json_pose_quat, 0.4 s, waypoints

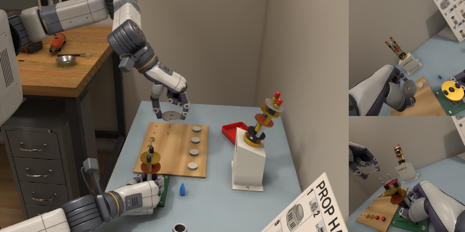R 539 -107 864, 5 93 -36, 99 -1 12, 7, tips 22 31 124, 17 63 125, 6 43 72, -10 40 64, -21 39 58. L 580 -3 997, 2 0 -100, -100 0 -2, 28, tips 15 -17 124, 15 -77 125, 6 -45 63, -10 -43 56, -22 -42 51. Base. Camera 677 -840 1475, -9 86 -50, 99 11 1
{"right": {"position": [0.539, -0.107, 0.864], "rotation": [0.363, -0.561, -0.603, -0.436], "gripper": 0.007, "thumb": [0.022, 0.031, 0.124], "index": [0.017, 0.063, 0.125], "middle": [0.006, 0.043, 0.072], "ring": [-0.010, 0.040, 0.064], "little": [-0.021, 0.039, 0.058]}, "left": {"position": [0.580, -0.003, 0.997], "rotation": [0.008, -0.707, 0.707, -0.007], "gripper": 0.028, "thumb": [0.015, -0.017, 0.124], "index": [0.015, -0.077, 0.125], "middle": [0.006, -0.045, 0.063], "ring": [-0.010, -0.043, 0.056], "little": [-0.022, -0.042, 0.051]}, "base": [0.000, 0.000, 0.000]}

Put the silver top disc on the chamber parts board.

{"right": {"position": [0.539, -0.106, 0.851], "rotation": [0.364, -0.566, -0.604, -0.426], "gripper": 0.008, "thumb": [0.015, 0.030, 0.124], "index": [0.015, 0.063, 0.125]}, "left": {"position": [0.619, 0.082, 0.952], "rotation": [0.008, -0.707, 0.707, -0.006], "gripper": 0.013, "thumb": [0.016, -0.032, 0.122], "index": [0.016, -0.063, 0.123], "ring": [-0.010, -0.044, 0.055], "little": [-0.021, -0.041, 0.051]}}
